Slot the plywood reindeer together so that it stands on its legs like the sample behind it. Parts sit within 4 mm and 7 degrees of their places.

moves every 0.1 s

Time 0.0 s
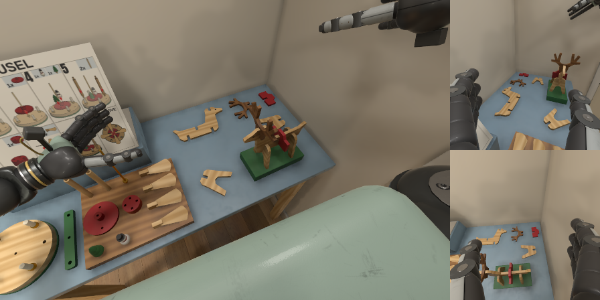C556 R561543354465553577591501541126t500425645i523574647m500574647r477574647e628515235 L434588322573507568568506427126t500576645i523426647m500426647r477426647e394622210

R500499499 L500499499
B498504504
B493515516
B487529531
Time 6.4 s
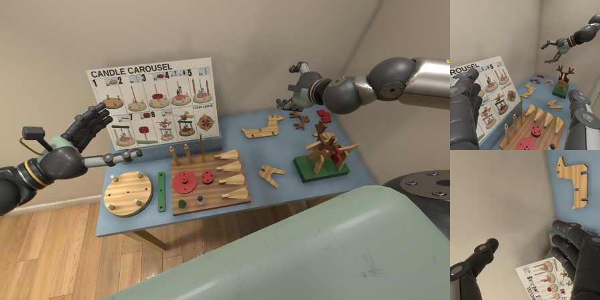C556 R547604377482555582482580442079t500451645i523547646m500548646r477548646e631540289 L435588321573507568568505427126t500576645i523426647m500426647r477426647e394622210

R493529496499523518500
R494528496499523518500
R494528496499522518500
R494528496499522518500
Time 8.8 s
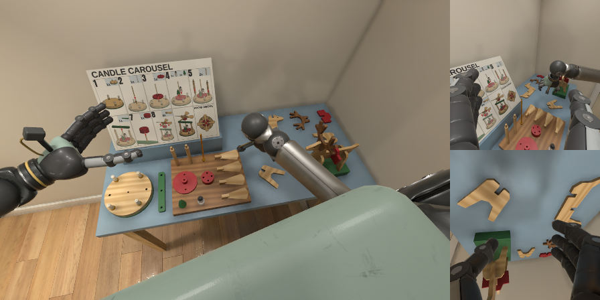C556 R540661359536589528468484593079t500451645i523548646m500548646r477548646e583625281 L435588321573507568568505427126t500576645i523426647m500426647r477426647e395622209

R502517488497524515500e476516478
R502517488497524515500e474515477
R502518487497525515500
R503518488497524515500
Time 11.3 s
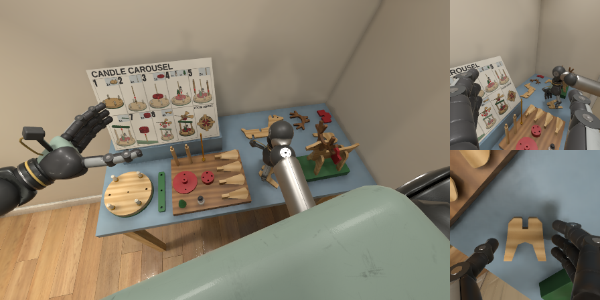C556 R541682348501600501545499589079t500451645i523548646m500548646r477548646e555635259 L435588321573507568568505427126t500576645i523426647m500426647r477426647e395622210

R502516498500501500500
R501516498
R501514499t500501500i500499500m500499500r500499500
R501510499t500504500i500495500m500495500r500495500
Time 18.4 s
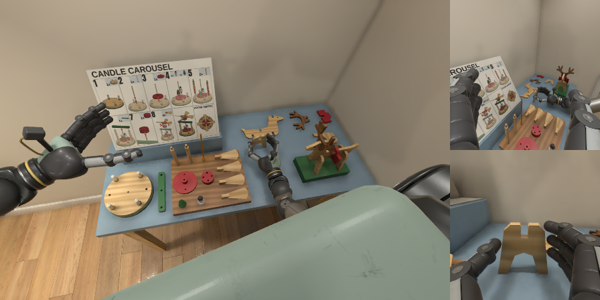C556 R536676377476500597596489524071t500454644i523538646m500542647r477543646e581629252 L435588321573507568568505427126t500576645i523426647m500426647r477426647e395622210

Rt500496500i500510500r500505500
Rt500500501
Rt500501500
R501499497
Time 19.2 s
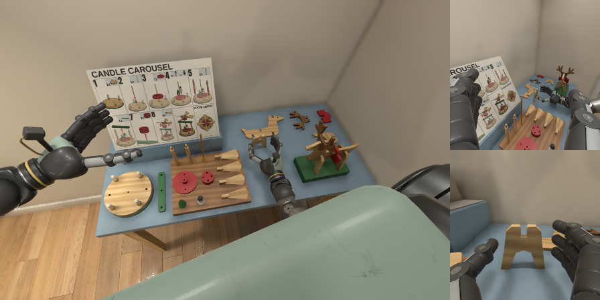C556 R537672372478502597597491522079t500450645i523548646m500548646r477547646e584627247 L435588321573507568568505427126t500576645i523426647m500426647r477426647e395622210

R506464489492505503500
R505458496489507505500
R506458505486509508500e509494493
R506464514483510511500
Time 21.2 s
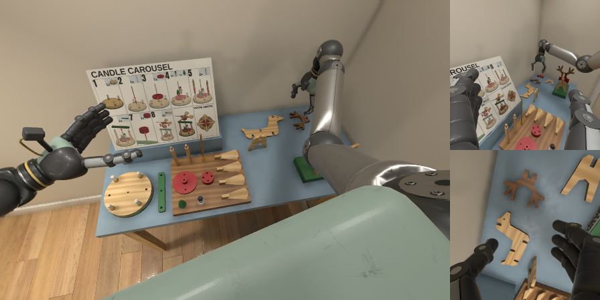C556 R582650411493600504555507417080t500450645i523548646m500548646r477547646e561607319 L435588321573507569568505427126t500576645i523426647m500426647r477426647e395622209

R543519494486510504500
R543524487491508501500
R546527482495507498500
R544530480498507497500
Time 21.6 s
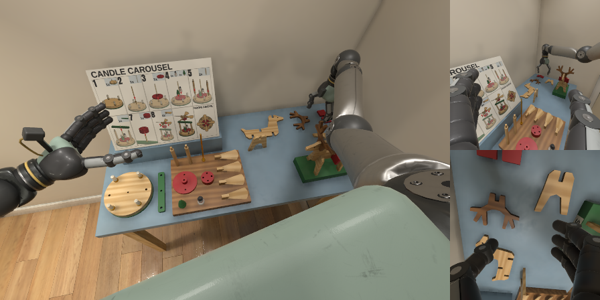C556 R598660406491599493546497411080t500450645i523548646m500548646r477547646e573597324 L435588321573507568568505427126t500576645i523426647m500426647r477426647e395622209

R542530480499507496500
R536529482500505496500
R529527484502504496500
R522524485503504496500
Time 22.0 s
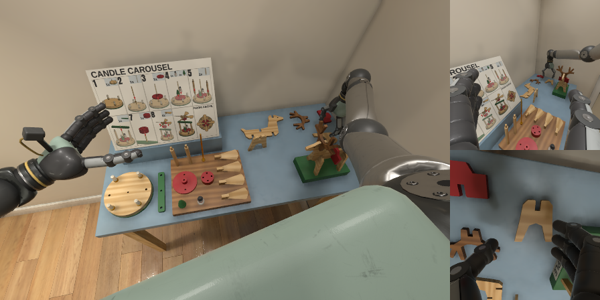C556 R616675398496600494537495407080t500450645i523548646m500548646r477547646e581597321 L435588321573507568568505427126t500576645i523426647m500426647r477426647e394622209

R514519488504503496500
R508513491504502496500e502515486
R504509493503501497500
R502504496502501499500
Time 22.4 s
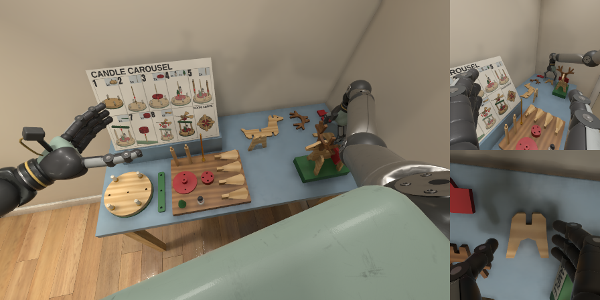C556 R620681395501600498534498406080t500450645i523548646m500548646r477547646e582603316 L435588321573507568568505427126t500576645i523426647m500426647r477426647e394622209

R500501498
hold
hold
hold
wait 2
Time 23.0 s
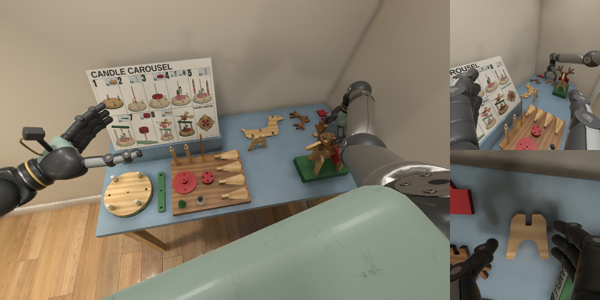C556 R620681395500600499534499406080t500450645i523548646m500548646r477547646e582603316 L435588321573507568568505427126t500576645i523426647m500426647r477426647e395622209

R498498498
hold
R499498498
hold
hold
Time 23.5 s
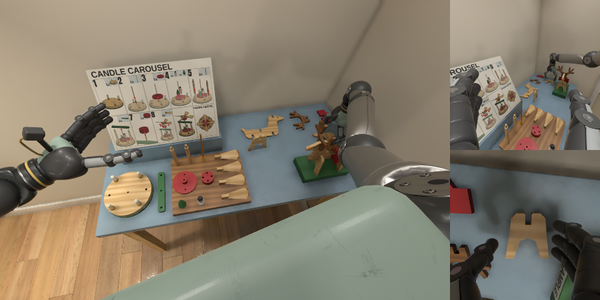C556 R620681395500600499534499406080t500450645i523548646m500548646r477547646e582604315 L435588321573507568568505427126t500576645i523426647m500426647r477426647e395622209

R502502497
R504506496
R505510496501501500500
R504514497
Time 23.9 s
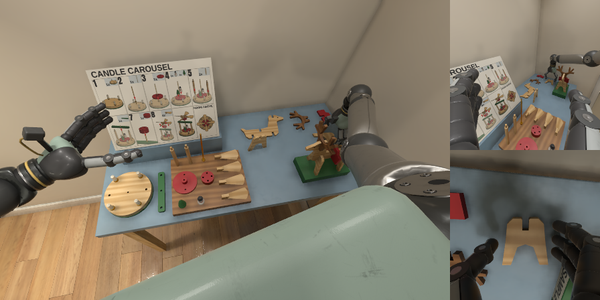C556 R621685394500600499533499406080t500450645i523548646m500548646r477547646e583603315 L435588321573507568568505427126t500576645i523426647m500426647r477426647e395622209

R502514498
R500511499t500502500i500498500m500498500r500498500
R500507499t500506500i500494500m500494500r500494500
R500506498t500509500i500490500m500491500r500491500
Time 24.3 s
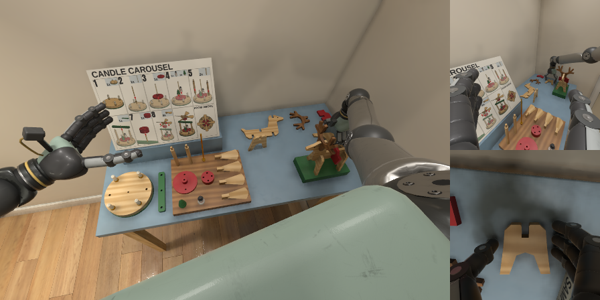C556 R623689394500600499533499406078t500451644i523546646m500547646r477547646e585599319 L435588321573507568568505427126t500576645i523426647m500426647r477426647e395622210

Rt500512500i500488500m500488500r500488500
R499506498i500489500m500488500r500487500
Rt500511500i500495500m500495500r500495500
Rt500505500i500495500m500495500r500495500
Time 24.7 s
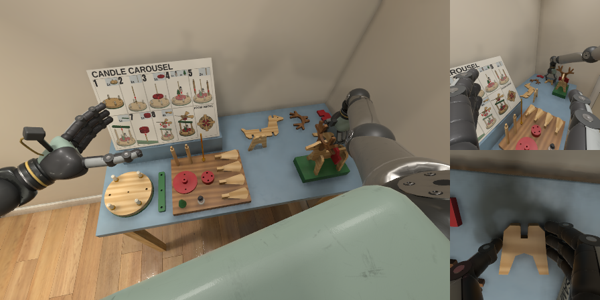C556 R623688395501600500533499406063t500458645i523536646m500538646r477540646e585598319 L435588321573507568568505427126t500576645i523426647m500426647r477426647e395622210

Rt500505500i500498500m500497500r500497500
Rt500517498i500492499m500491499r500490499
Rt500529494i500486498m500485498r500484498
Rt500532492i500485498m500483498r500482498
R498506497499500500500t500532491i500486498m500480497r500479497
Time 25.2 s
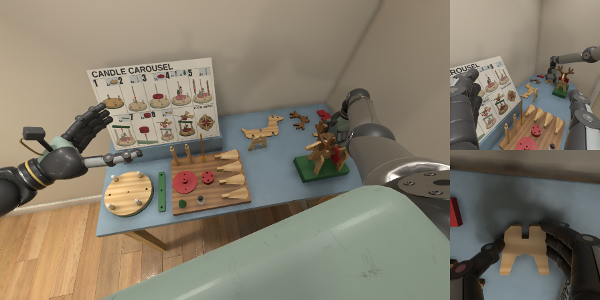C556 R623688395501600500533499406058t500461644i523531646m500537646r477539646e585598319 L435588321573507568568505427126t500576645i523426647m500426647r477426647e395622210

Rm500479497r500478497
hold
Rt500530492m500480497r500479497
Rt500529493i500488498m500481497r500480497
R498502497t500528493
R498496497
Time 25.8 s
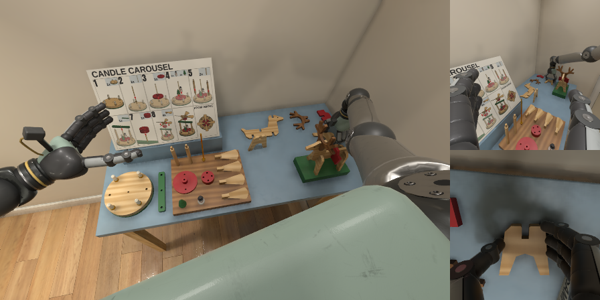C556 R623688394501600499533499406058t500461644i523531646m500537646r477539646e585598319 L435588321573507568568505427126t500576645i523426647m500426647r477426647e395622210

R496485498m500482497r500481497
R494473501501499501500t500527493
R488463506501499503500
R482458513502498504500
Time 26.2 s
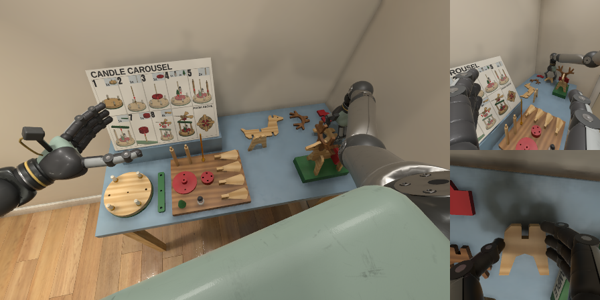C556 R619679395498600500534500406058t500461644i523531646m500537646r477539646e581604315 L435588321573507568568505427126t500576645i523426647m500426647r477426647e394622209

R476455519502497506500
R471454522503496507500
R467454523504496507500
R463457519505495505500
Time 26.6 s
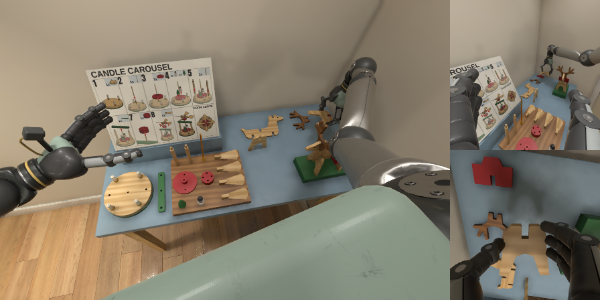C556 R607660405489599504538508408058t500461644i523531646m500537646r477539646e575601320 L435588321573507568568505427126t500576645i523426647m500426647r477426647e394622209

R458461512509494502500
R452466504512492499500
R448471497515491496500
R447475492517491494500t500526494i500489497r500482497
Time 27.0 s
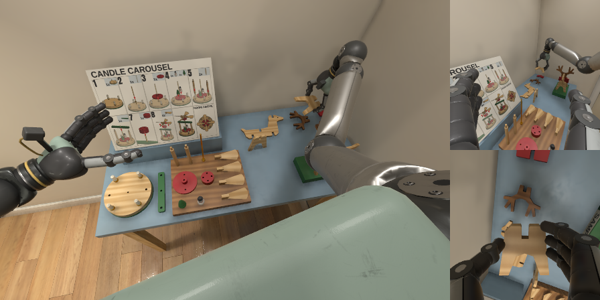C556 R587644409489597520549523416058t500461644i523531646m500537646r477539646e560610316 L435588321573507568568505427126t500576645i523426647m500426647r477426647e395622209

R448482485518490492500e461533464
R451489479520489489500e468534454
R454495473521489487500e481536440
R457500468522488487500e501534428
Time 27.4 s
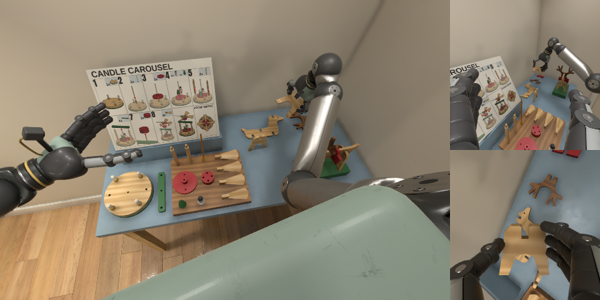C556 R566638401500588547565536433058t500461644i523530646m500537646r477538646e547625296 L435588321573507568568505427126t500576645i523426647m500426647r477426647e395622209

R460503465522486487500
R463506464521485487500t500527494r500481497
R467509463520483488500e576502429
R470514460519480488500
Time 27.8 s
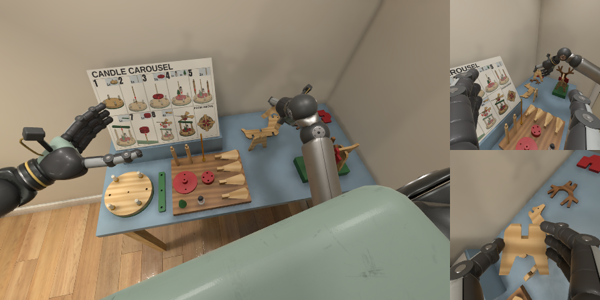C556 R550640388503569572584537461058t500461644i523530646m500536646r477538646e569632264 L435588321573507568568505427126t500576645i523426647m500426647r477426647e395622210

R472518458518479488500
R477521459517479487500e550475456
R482525461519481486500e525482456
R486528463521485486500e513486460
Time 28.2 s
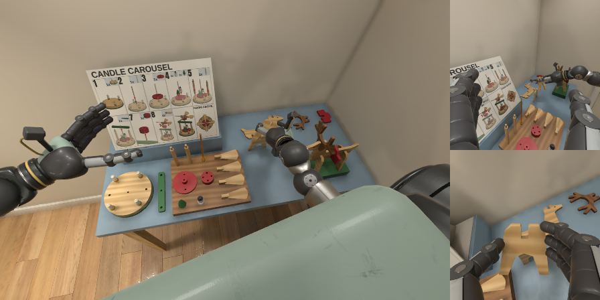C556 R539648371490548587597524497058t500461644i523530646m500536646r477538646e592623244 L435588321573507568568505427126t500576645i523426647m500426647r477426647e394622210

R492530467521488486500
R498531473521490488500
R503531478519491491500
R506529483517493493500
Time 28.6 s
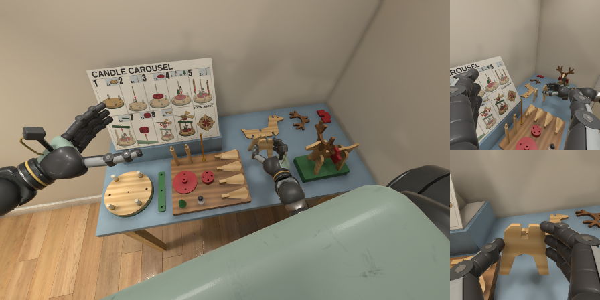C556 R538660359482523596598504517058t500461644i523530646m500536646r477538646e595619234 L435588321573507568568505427126t500576645i523426647m500426647r477426647e395622210

R509527486516494496500
R509525489515495497500
R508519491512497498500
R506514493508497499500
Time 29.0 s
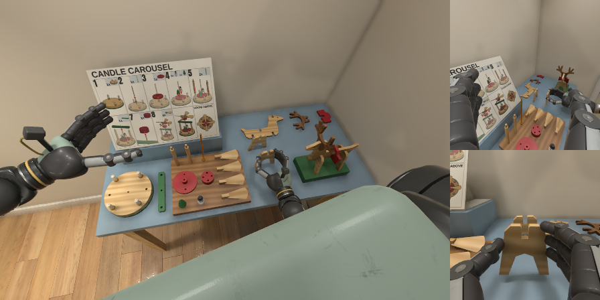C556 R541671354476503597597493524058t500461644i523530646m500536646r477538646e592621234 L435588321573507568568505427126t500576645i523426647m500426647r477426647e395622210

R503507496504498500500
hold
hold
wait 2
R501500500
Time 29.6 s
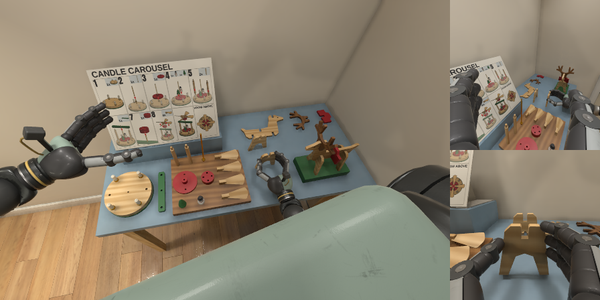C556 R542673353475500597596492525058t500461644i523530646m500536646r477538646e591621234 L435588321573507568568505427126t500576645i523426647m500426647r477426647e395622210

R502500500
hold
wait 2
R500500499500500499500
R500502499501501499500
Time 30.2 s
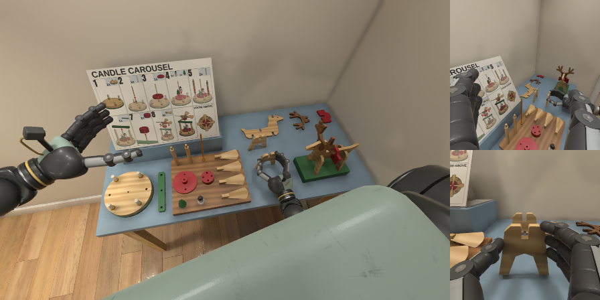C556 R542673354475500597596492525058t500461644i523530646m500536646r477538646e591621234 L435588321573507568568505427126t500576645i523426647m500426647r477426647e395622210

R501503499501501499500
R501503498
R500503499500500499500
R500503499
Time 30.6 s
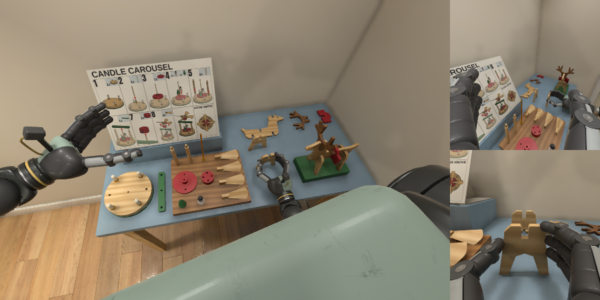C556 R542674353475500597596491524058t500461644i523530646m500536646r477538646e590622234 L435588321573507568568505427126t500576645i523426647m500426647r477426647e395622210

R501502499
R501502499
R500502499
R500499499
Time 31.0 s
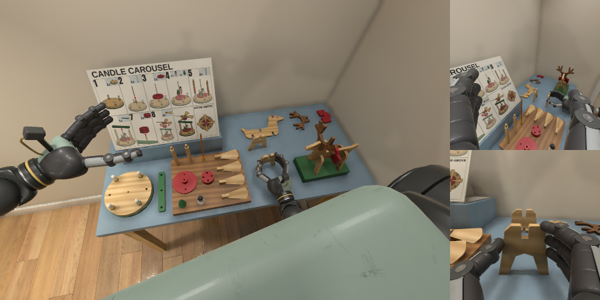C556 R542675353475500597596490524058t500461644i523530646m500536646r477538646e589623235 L435588321573507568568505427126t500576645i523426647m500426647r477426647e395622210

hold
hold
hold
hold
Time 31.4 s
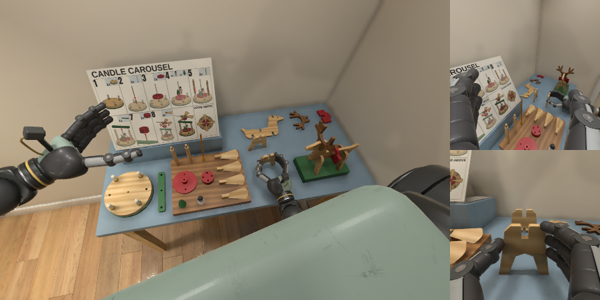C556 R542675353475500597596490525058t500461644i523530646m500536646r477538646e589622235 L435588321573507568568505427126t500576645i523426647m500426647r477426647e395622210

hold
Rt500523495i500492498m500486498r500485498
Rt500509499i500497500m500495500r500494500
Rt500499500i500501500m500501500r500501500
hold
Rt500499500i500501500
Rm500501500r500501500
Rt500498500i500503500m500502500r500502500
Rt500494500i500509500m500507500r500507500
Rt500489500i500516500m500509500r500509500
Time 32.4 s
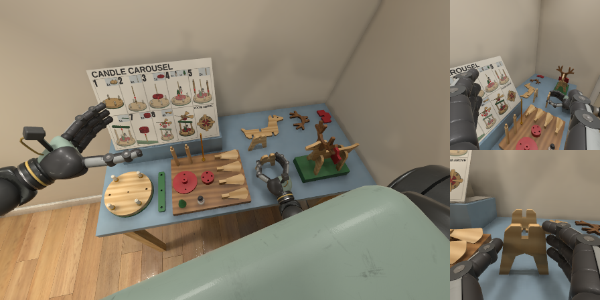C556 R542675353475500597596490525066t500457645i523535646m500540647r477542647e589622235 L435588321573507568568505427126t500576645i523426647m500426647r477426647e395622210

Rt500492500i500513500r500507500
Rt500496500i500508500r500503500
hold
Rt500501500
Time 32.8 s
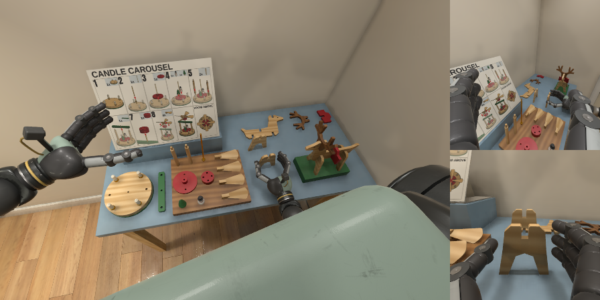C556 R542675353475500597596490524080t500450645i523547646m500547647r477548647e589622235 L435588321573507568568505427126t500576645i523426647m500426647r477426647e395622210

R502499495
R503498491
R503494485498502500500
R502489480495503500500t500502500i500498500m500498500r500499500
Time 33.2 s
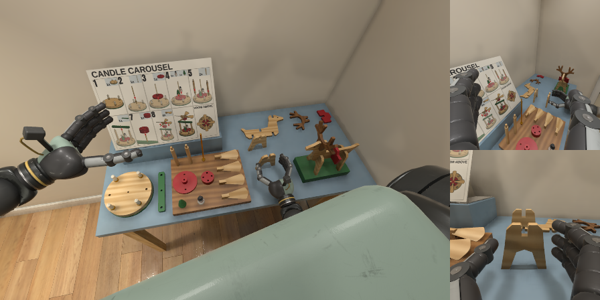C556 R543674349477502597597491523079t500451645i523547646m500547647r477548647e590621231 L435588321573507568568505427126t500576645i523426647m500426647r477426647e395622210

R500482477489506500500t500505500i500494500m500495500r500495500
R498475478484509499500
R495470486480511499500i500495500m500495500r500495500
R493469497479511500500t500503500i500496500m500495500r500495500
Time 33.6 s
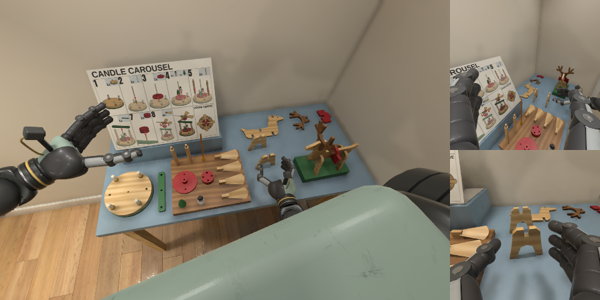C556 R542665342489523597599494513071t500454645i523542646m500543647r477544647e593614220 L435588322573507568568505427126t500576645i523426647m500426647r477426647e395622210

R492469514480510500500t500503500r500495500e484511503
R492471529482509501500i500499500m500499500r500499500e474525521
R493477542484507502500t500511500i500494500m500495500r500495500e469533539
R495483552484506502500t500502500i500499500m500499500r500499500e468534555
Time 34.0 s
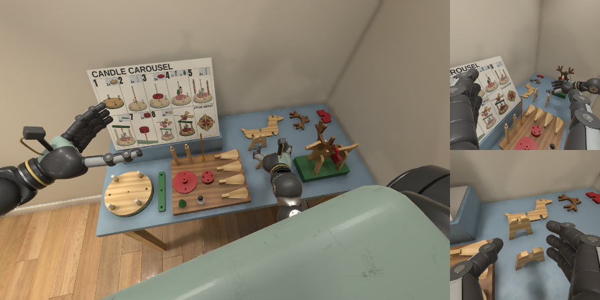C556 R539652356501551586600498500061t500460645i523538646m500538647r477539647e584623228 L435588322573507568568505427126t500576645i523426647m500426647r477426647e395622210

R500492557483505503500t500506500i500497500m500497500r500496500
R505500558482504503500t500498500i500502500m500501500r500501500
R511507558479504503500
R516513556476504502500
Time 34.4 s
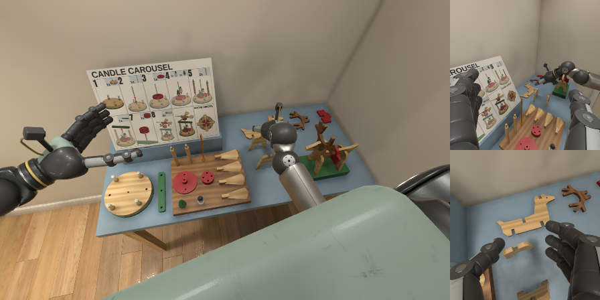C556 R541654378504570571600501494060t500461645i523538646m500538647r477539647e570633256 L435589321573507568568505427126t500576645i523426647m500426647r477426647e395622210

R519518553474503502500m500501500
R519521550473502503500
R518522545474501502500
R518521539476501501500
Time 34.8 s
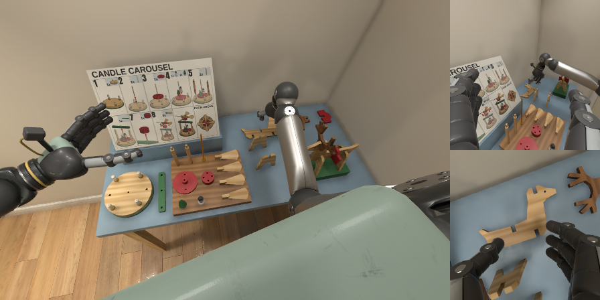C556 R550665402503594534600500490062t500460645i523539646m500539647r477539647e552629289 L435589321573507569568505427126t500576645i523426647m500426647r477426647e395622209

R517521530479501501500
R514521522482500501500
R511520516485500500500
R508518512488500500500
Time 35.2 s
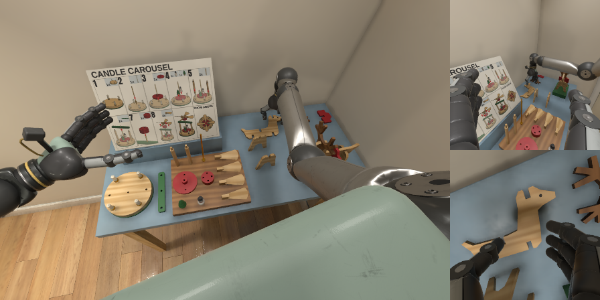C556 R555674411502600508599499490062t500459645i523539646m500539647r477539647e551613314 L435588321573507569568505427126t500576645i523426647m500426647r477426647e395622209

R505514508491500500500
R504508504494500500500
R503503501
hold
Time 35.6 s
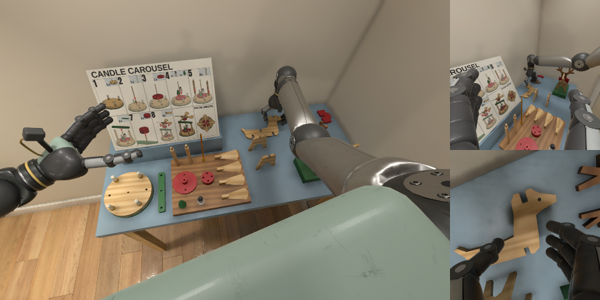C556 R556678413502600500600498490062t500459645i523539646m500539647r477539647e552603323 L435589321573507568568505427126t500576645i523426647m500426647r477426647e395622209

hold
hold
hold
hold
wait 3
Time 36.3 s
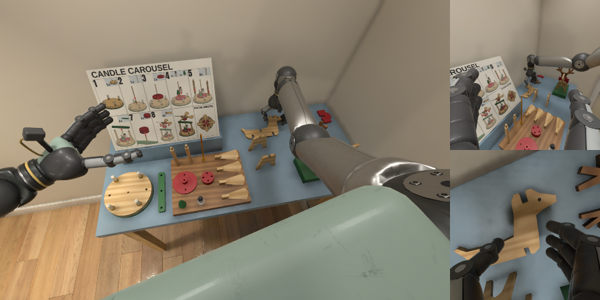C556 R556678413502600500599498490062t500459645i523539646m500539647r477539647e552604323 L435589321573507568568505427126t500576645i523426647m500426647r477426647e395622209

R500504497
R501510496
R501516496500501500500
R502519496
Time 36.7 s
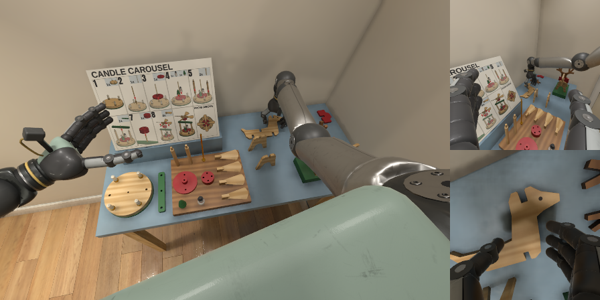C556 R556684412502600500599498489062t500459645i523539646m500539647r477539647e552603324 L435589321573507568568505427126t500576645i523426647m500426647r477426647e395622209

R502518497
R501515498t500502500i500498500m500498500r500498500
R500511499t500505500i500495500m500495500r500495500
R501507498t500509500i500491500m500491500r500491500
